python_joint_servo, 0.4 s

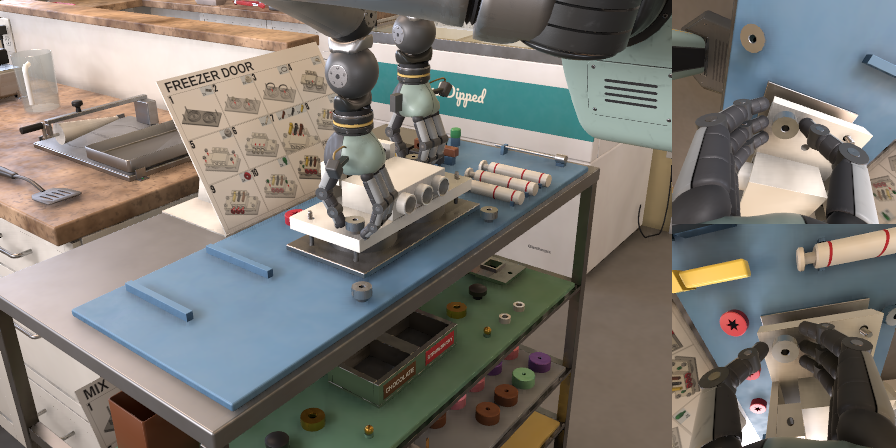R joints 111 21 -134 98 -52 14 -11, 543 -151 96, 0 0 -100, -100 9 0, 35, tips 0 -27 145, 23 25 146, 0 26 146, -23 25 147. L joints 101 32 -116 117 -68 -1 10, 444 139 96, 1 0 -100, 96 28 1, 35, tips 0 27 145, 23 -25 146, 0 -26 146, -23 -25 147. Torso joints 852. Base. Camera -231 930 566, 61 -67 -42, -75 -66 -4
right.servo_j([1.934, 0.370, -2.331, 1.713, -0.910, 0.247, -0.183])
right.gripper.move(0.035)
right.move_thumb(0.000, -0.027, 0.145)
right.move_index(0.023, 0.025, 0.146)
right.move_middle(0.000, 0.026, 0.146)
right.move_ring(-0.023, 0.025, 0.147)
left.servo_j([1.769, 0.550, -2.024, 2.045, -1.184, -0.014, 0.167])
left.gripper.move(0.035)
left.move_thumb(0.000, 0.027, 0.145)
left.move_index(0.023, -0.025, 0.146)
left.move_middle(0.000, -0.026, 0.146)
left.move_ring(-0.023, -0.025, 0.147)
torso.move(0.852)
base.move(0.000, 0.000, 0.000)

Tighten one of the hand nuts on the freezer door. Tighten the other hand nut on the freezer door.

right.servo_j([1.947, 0.356, -2.355, 1.712, -0.888, 0.262, -1.089])
right.gripper.move(0.036)
right.move_index(0.023, 0.025, 0.147)
right.move_ring(-0.023, 0.025, 0.146)
left.servo_j([1.703, 0.571, -1.941, 2.033, -1.257, -0.037, 1.070])
left.move_index(0.023, -0.025, 0.147)
